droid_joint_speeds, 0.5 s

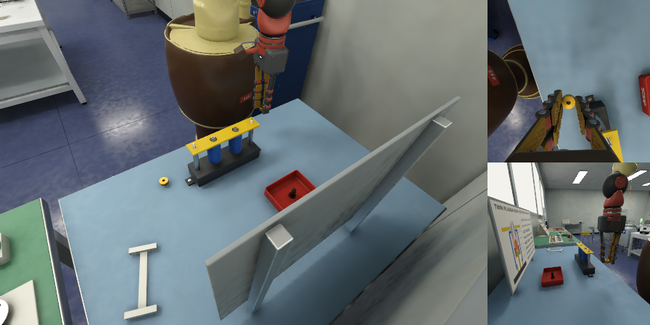R joints 17 -4 40 117 0 27 -87, 394 -113 943, 0 -1 -100, 94 -34 0, 23. Torso joints 258. Camera 785 -570 1377, -46 45 -76, 67 74 4

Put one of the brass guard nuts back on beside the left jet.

[0.25, 0.07, -0.17, -0.21, 0.01, 0.31, -0.26, 0.89, 0.000]
